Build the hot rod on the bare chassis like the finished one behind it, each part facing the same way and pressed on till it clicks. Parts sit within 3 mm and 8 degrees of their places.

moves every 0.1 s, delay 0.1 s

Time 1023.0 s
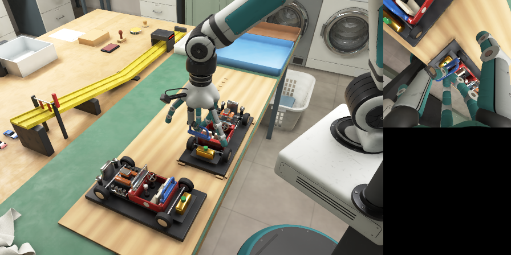C541 R506641418498600499552501585003t500490646i589471645m505507647r494508646l400467640e587520399

R524513524501494500500
R514518513
R506520504500499499500
R501516500
R501509500t499517489m488485487
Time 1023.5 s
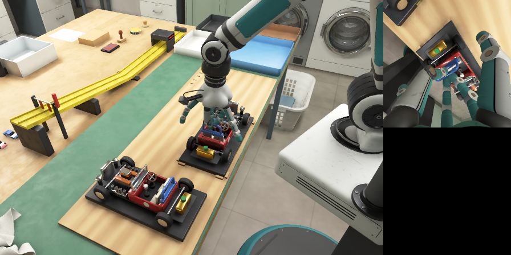C541 R514649426499600500546501589003t500490646i589471645m505507647r494508646l400467640e588520402

hold
hold
R501499500
hold
hold
R501501500501499502500
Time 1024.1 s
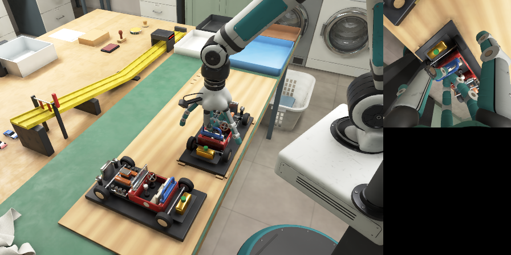C541 R514651427499600500546500589003t500490646i589471645m505507647r493507646l400467640e586520402

R501504500501498503500t499517489r509491493
R502505500t499517489m488484487
R501505500t499517489
R501503500t499517489
R501502500t498517489
